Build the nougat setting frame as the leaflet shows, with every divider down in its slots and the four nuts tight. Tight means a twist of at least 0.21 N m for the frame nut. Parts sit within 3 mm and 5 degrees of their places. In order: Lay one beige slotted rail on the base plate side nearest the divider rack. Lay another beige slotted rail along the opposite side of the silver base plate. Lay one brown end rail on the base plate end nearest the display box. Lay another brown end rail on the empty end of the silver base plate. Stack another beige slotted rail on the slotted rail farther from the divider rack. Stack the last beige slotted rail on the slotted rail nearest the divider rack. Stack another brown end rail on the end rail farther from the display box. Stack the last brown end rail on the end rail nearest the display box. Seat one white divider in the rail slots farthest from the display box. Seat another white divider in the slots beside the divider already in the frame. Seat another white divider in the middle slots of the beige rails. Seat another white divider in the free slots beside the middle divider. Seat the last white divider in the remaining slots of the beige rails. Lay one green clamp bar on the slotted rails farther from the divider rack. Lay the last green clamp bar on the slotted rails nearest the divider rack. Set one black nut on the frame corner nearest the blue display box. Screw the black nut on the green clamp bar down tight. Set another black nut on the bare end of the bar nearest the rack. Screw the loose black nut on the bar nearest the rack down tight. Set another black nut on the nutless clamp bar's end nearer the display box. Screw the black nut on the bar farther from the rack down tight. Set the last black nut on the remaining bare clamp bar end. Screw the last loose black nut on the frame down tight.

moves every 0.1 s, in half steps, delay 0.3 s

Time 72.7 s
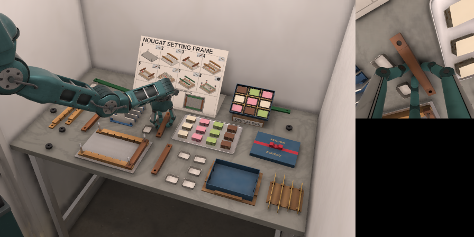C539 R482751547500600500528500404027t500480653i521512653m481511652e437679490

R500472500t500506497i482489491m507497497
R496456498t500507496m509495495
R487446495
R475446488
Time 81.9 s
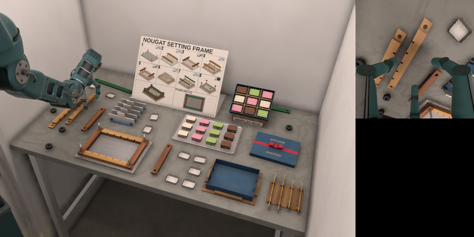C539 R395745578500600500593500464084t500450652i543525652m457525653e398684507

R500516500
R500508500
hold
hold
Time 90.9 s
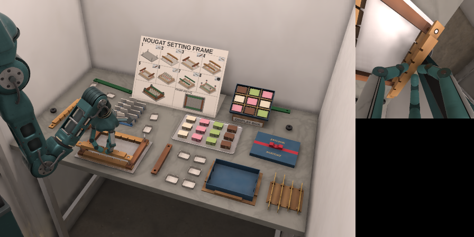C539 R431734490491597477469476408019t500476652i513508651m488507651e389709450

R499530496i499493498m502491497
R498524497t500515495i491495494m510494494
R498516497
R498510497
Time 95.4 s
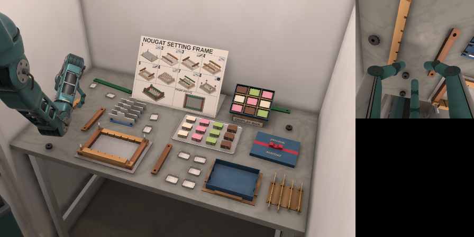C539 R382734559499600498587500450047t500468653i528516652m473516652e391698489

R474516537
R486516522
R494512509
hold
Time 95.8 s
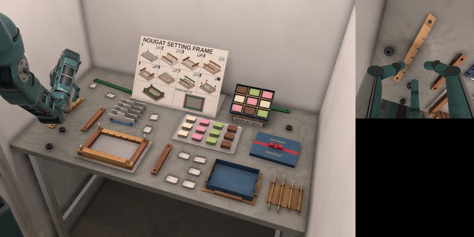C539 R375737569500600499591500459047t500468653i528516652m473516652e389693498

R502500499502500499500
hold
hold
R498510501
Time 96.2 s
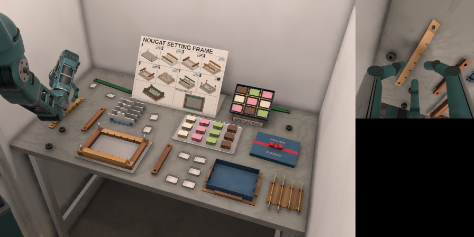C539 R374738570500600500591500459047t500468653i528516652m473516652e388693498

R498522501
R500534500
R500544500
R500542500
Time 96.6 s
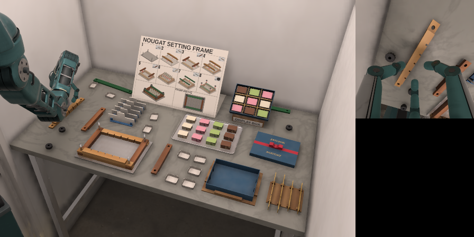C539 R374741570500600500591500459047t500468653i528516652m473516652e388693498

R502530499
R502520499
R502516499
R500510500
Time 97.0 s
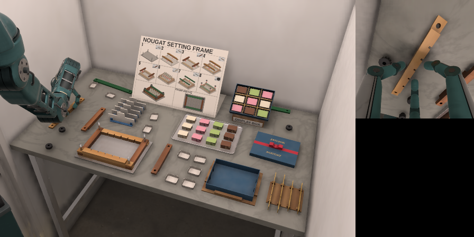C539 R374749570500600500591500459047t500468653i528516652m473516652e388694497

hold
hold
Rt500502500i499500500m501499500
Rt500508500i495497500m506496500
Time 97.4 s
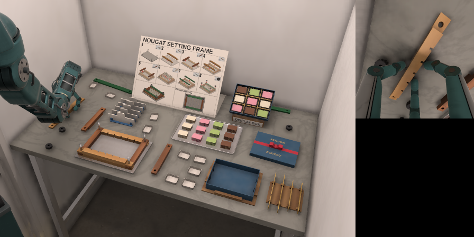C539 R374751570500600500591500459047t500468653i528516652m473516652e388694497

Rt500512500i491495500m510494500
Rt500511500i490495500m510494500
Rt500506500i496498500m505497500
Rt500500499i496497500m499500499
Rt500505498i497498499m505497498
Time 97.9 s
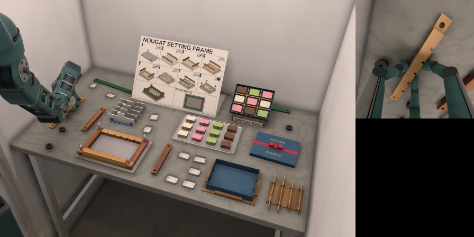C539 R374751570500600500591500459031t500477653i521512652m480512653e388694497

Rt500510496i491495496m511494495
Rt500515494i487492493m516491493
Rt500517493i485491492m515491492
Rt500516493i489493494m512493494
R502490499t500517493i493495496m509494495
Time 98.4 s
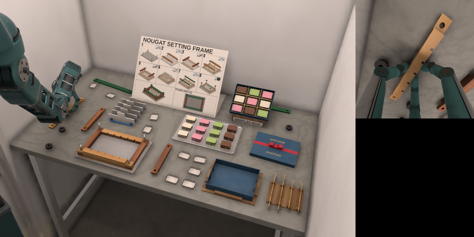C539 R374751570500600500591500459025t500476653i517510651m484509652e388694497

R501476497i493495497m509494496
R502458496i493494497m508493496
R507446496t500518493i494494497m508493496
R518442490500502500500i494493496m508492495
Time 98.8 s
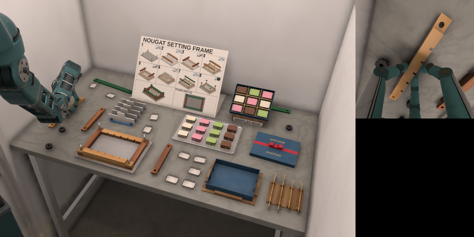C539 R375749570500600500591500459022t500475654i515509650m486508651e388694497

R525444483500506500500i494493496m507492495
R535454476498514501500i494493496m507492495
R543464471498522501500i495492496m507491495
R551478465499532498500t500518492i495492496m506491495
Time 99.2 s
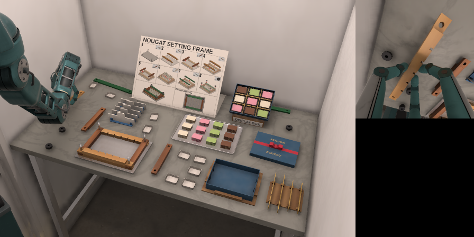C539 R378737568500600501591500458022t500475654i515509651m486508651e390695496

R558486461499544498500i495492496m506491496
R567492452498554501500i496492497m506490496
R578494445500560500500i496491497m505490496
R583498441499562498500i496491497m505490496
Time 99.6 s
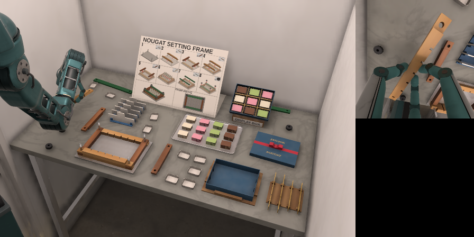C539 R389731561500600500578500437022t500475654i515509650m486508651e393698489

R583502441499564498500t500519492i497491497m505490496
R582504442500566500500i497491497m504490496
R585504443500564500500i497491497m504490496
R585502443499564498500i497491497m504490496
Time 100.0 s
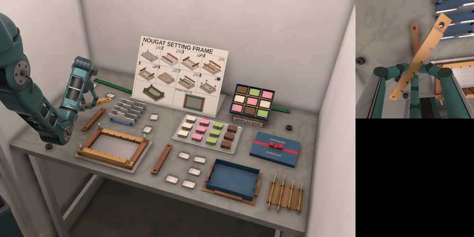C539 R406731548500600500542500409022t500475654i515509651m486508651e395704476

R583498441499564498500i498491497m504490497
R575498447499556498500i498490497m504490497
R562500456497546499500i498490497m504490497
R551502465497534499500i498490497m504490496
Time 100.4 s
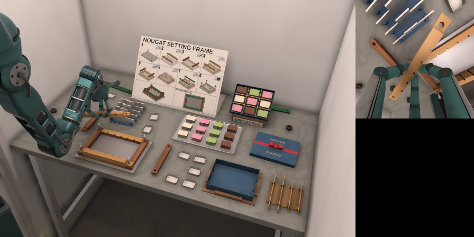C539 R424731536499600501494501400022t500476654i515509651m486508651e396706467

R545502470499522498500i498490497m504490496
R540504473499512498500i498490497m504490496
R533506478499506498500i498490497m504490496
R522508485i498490497m504490496
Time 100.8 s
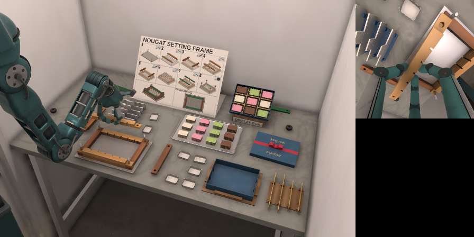C539 R436731527499600500467500405022t500476654i515509651m485508651e398707464

R510512493t500519491i498491497m504490496
Ri498491497m504490496
Ri498491497m504490496
R498500501i498491498m504490497
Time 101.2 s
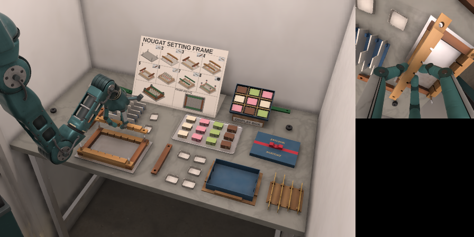C539 R441733524500600500465500406022t500476654i515509651m485508651e398707463

Ri498491498m504490497
R499500498i498491498m504490497
R501500497503500498500i498490497m504490496
R499502496508500497500i498490497m504490496
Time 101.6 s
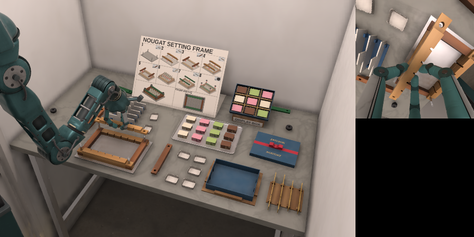C539 R441734524500600500465500406023t500476653i515509651m485508651e398707462

R497504495508500497500i498490497m504490496
R498504497i498491497m504490496
R502504499i498491497m504490496
R502508499i498491497m504490496
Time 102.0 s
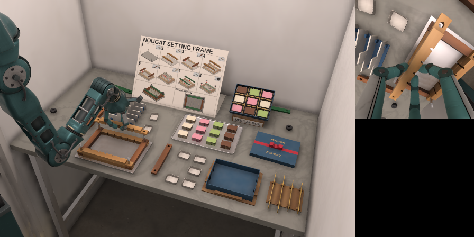C539 R441734523501600504465504406023t500476653i515509651m485508651e396708460

R500510500i498491498m504490497
R500508500i498491498m504490497
R499506498i498491498m504490497
Ri498490497m504490496
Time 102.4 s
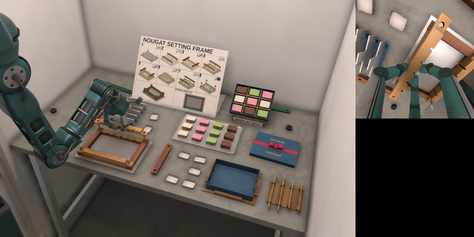C539 R441736523502600504465504406023t500476653i515509650m485508651e395708459

R500500500i498490497m504490496
Ri498491497m504490496
Ri498491497m504490496
R501510502i498491497m504490496
R502524503i498491498m504490497
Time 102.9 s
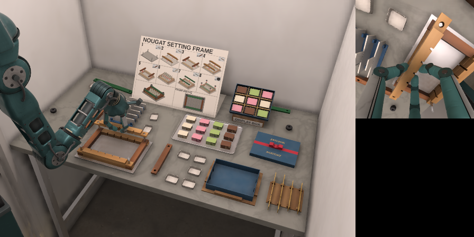C539 R441736523502600504465504406022t500476653i515509651m485508651e395708459

R501532504i498491498m504490497
R501532504500498500500i498491498m504490497
R501526504i498490497m504489496
R502520503i498490497m504489496
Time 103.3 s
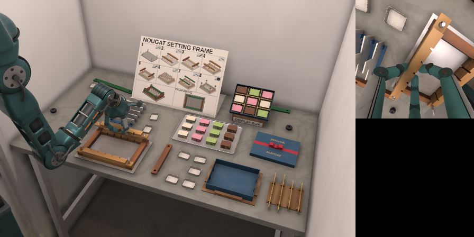C539 R441741524501600504465504406023t500476653i515509651m485509651e394708458

Ri498490497m504490496
R502504503i498490497m504490496
Ri498490497m504490496
Ri498490497m504490496
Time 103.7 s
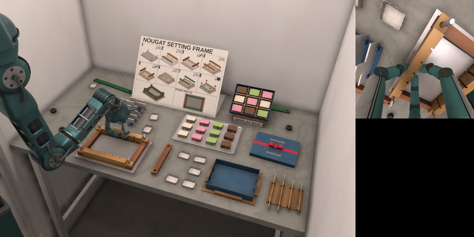C539 R441745524501600504466504406023t500476653i515509651m485508651e394708457

R501500502i498490498m504490497
Ri498490498m504490497
Ri498490498m504490497
Ri498490497m504490496
R500500500i498490497m504490496
Ri498490497m504490496
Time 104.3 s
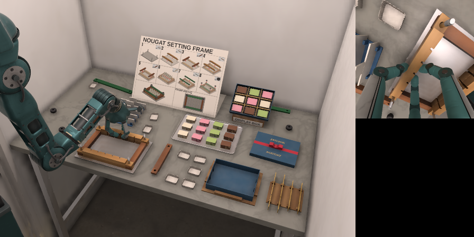C539 R441745524501600504466504406023t500476653i515509651m485508651e393708457

Ri498490497m504490496
Ri498490498m504490497
Ri498490498m504490497
Rt500511496i498495499m502495498
Rt500501500i500499500m500499500
Rt500499500i501500500m499500500
Rt500499500i502501500m499501500
Rt500499499i502501500m498501500
Rt500498499i503502500m497502500
Rt500493499i509505500m490506500
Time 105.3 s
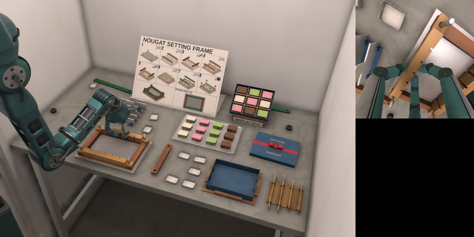C539 R441745523501600504466504406026t500473654i516509651m484509651e393708457

Ri512507501m487508501
Rt500497500m490506501
Ri504502501m496502501
R501494502t500501500
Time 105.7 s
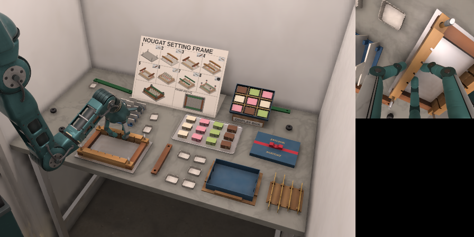C539 R441745524501600504466504406042t500467653i524514651m476514652e393708457

R501482502
R499470506
R494460506
R486456515
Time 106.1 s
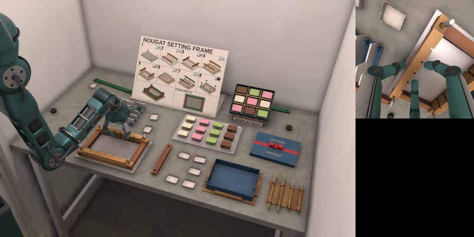C539 R441743524501600504466504406048t500467653i528516652m472516653e394708457

R472462526498494501500
R456470539498486501500
R444478550498478501500
R435488558497472499500
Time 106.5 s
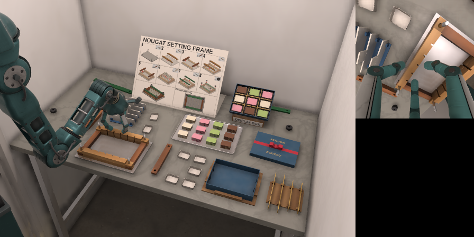C539 R438735527501600504467504406048t500467653i528516652m472516653e396707461

R427494564497468499500
R424500566498466501500
R427502564498468501500
R437504557498472501500
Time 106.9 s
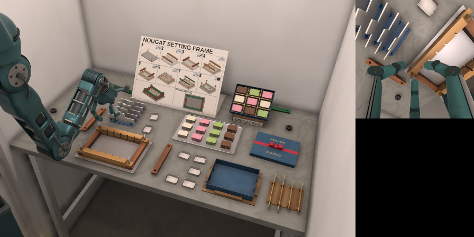C539 R424731539501600502486502401048t500467653i528516652m472516653e396706468

R449508546498476501500
R459514540499482503500
R466522535501490502500
R475526527501494502500
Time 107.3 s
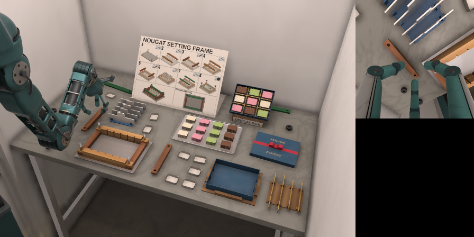C539 R410733551501600500508500400048t500467653i528516652m472516653e395704477

R486526515
R494518506
R498510501
hold
